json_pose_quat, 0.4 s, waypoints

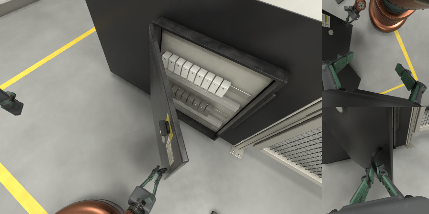R 312 -419 309, 67 -59 -45, -66 -75 0, 10. L 427 -64 806, 0 0 -100, 0 100 0, 138. Camera 238 -379 1080, 48 -13 -87, -19 -98 5
{"right": {"position": [0.312, -0.419, 0.309], "rotation": [0.183, 0.798, -0.301, 0.490], "gripper": 0.010}, "left": {"position": [0.427, -0.064, 0.806], "rotation": [0.002, 0.001, -1.000, 0.000], "gripper": 0.138}}

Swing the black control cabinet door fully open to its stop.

{"right": {"position": [0.311, -0.419, 0.308], "rotation": [0.180, 0.799, -0.298, 0.490], "gripper": 0.022}}
